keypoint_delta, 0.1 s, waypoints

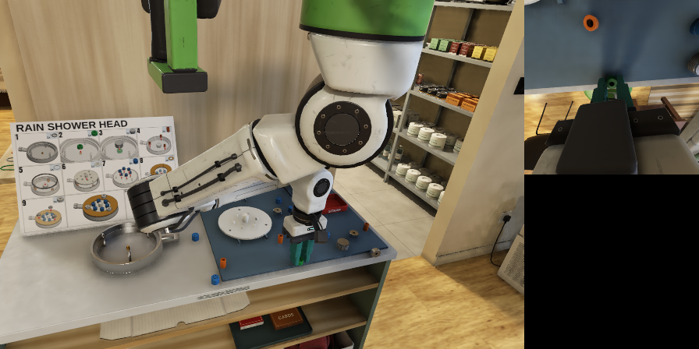R 138 586 669, 0 100 0, 90 0 43, 20. Base. Camera 1463, 3 47 88, 100 -7 0

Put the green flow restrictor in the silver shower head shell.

R500486500503500501495501498 B499500500
